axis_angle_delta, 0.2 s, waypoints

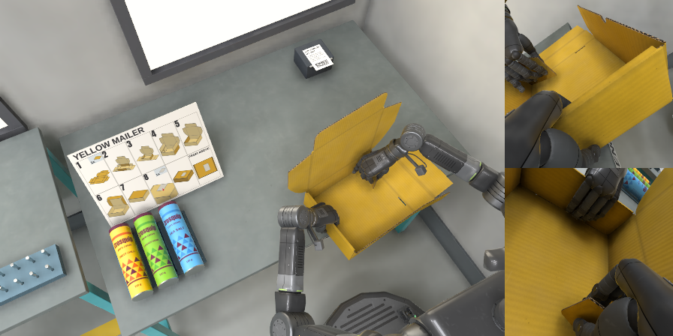R 512 -119 819, 0 0 -100, 12 99 0, 0, tips 18 30 123, 21 43 123, 5 40 122, -12 47 122, -28 88 109. L 431 96 800, -10 -8 -99, -8 99 -7, 4, tips 15 -39 123, 20 -58 124, 4 -58 123, -12 -57 120, -28 -59 109. Base. Camera 94 471 2112, 44 -17 -88, -43 -90 -4

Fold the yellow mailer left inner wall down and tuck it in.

right position: -0.1 0.2 0.0; rotation: 0.48 -0.10 -0.87 0.4; thumb: 0.0 2.4 -0.9; index: -0.3 -1.7 -1.0; middle: 0.0 -0.4 -0.3; ring: 0.0 0.0 0.0; little: 0.0 0.0 0.0
left position: -0.7 -0.1 -1.8; rotation: -0.35 0.90 0.24 2.3; gripper: 0.9; thumb: 0.0 0.1 0.0; index: 0.0 -0.3 0.0; middle: 0.0 -0.4 0.0; ring: 0.0 -0.3 0.0; little: 0.0 -0.4 0.0
base: 0.0 0.0 0.1
